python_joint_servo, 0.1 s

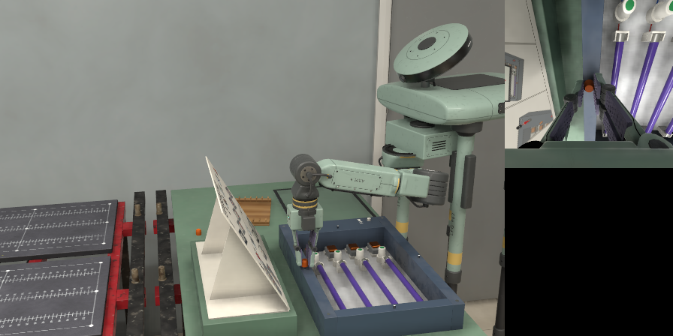R joints -70 106 79 81 76 102 90, 724 257 918, 0 0 -100, -97 26 0, 16. Torso joints 555. Base. Camera 1448 1579 1675, -38 -87 -32, -91 41 -2
arm.servo_j([-1.221, 1.845, 1.385, 1.420, 1.319, 1.788, 1.577])
arm.gripper.move(0.016)
torso.move(0.555)
base.move(0.000, 0.000, 0.000)

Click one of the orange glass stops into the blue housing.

arm.servo_j([-1.225, 1.843, 1.385, 1.428, 1.319, 1.786, 1.574])
arm.gripper.move(0.000)
